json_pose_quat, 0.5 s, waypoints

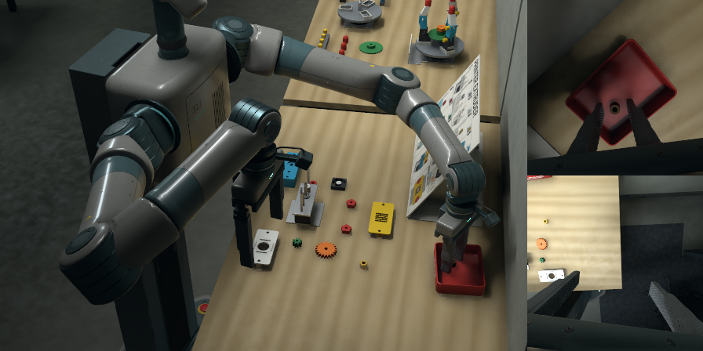R 398 -300 363, 0 0 -100, 0 -100 0, 128. L 704 106 17, 0 0 -100, -33 -94 0, 42. Base. Camera 848 -1220 1333, -34 70 -63, 92 40 -5
{"right": {"position": [0.398, -0.300, 0.363], "rotation": [0.001, 1.000, -0.001, 0.000], "gripper": 0.128}, "left": {"position": [0.704, 0.106, 0.017], "rotation": [0.002, -0.986, 0.167, 0.000], "gripper": 0.042}, "base": [0.000, 0.000, 0.000]}

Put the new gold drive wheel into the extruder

{"right": {"position": [0.398, -0.301, 0.362], "rotation": [0.000, 1.000, 0.000, 0.001]}, "left": {"position": [0.686, 0.098, 0.067], "rotation": [0.001, -0.976, 0.218, 0.000]}, "base": [0.000, -0.001, 0.000]}
